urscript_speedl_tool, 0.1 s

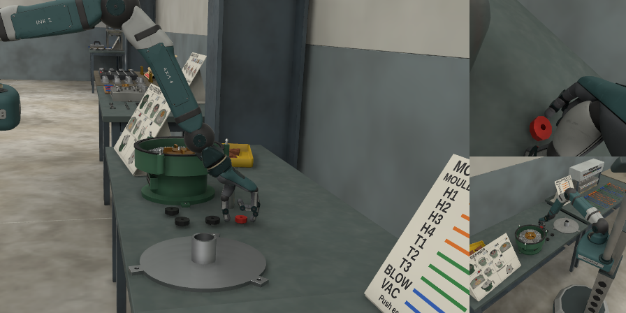R 35 464 1320, -1 100 0, 100 1 9, 32, tips 15 14 124, 15 79 125, 6 44 74. Base. Camera 482, 1 23 97, 100 -4 0

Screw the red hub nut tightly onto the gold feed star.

speedl(in_tool([0.000, 0.000, 0.000, 0.00, 0.00, 0.00]), a=5)
rq_move(169)
set_thumb([0.000, 0.000, 0.000])
set_index([0.000, 0.000, 0.000])
set_middle([0.000, 0.000, 0.000])
set_base([0.000, 0.000, 0.00])
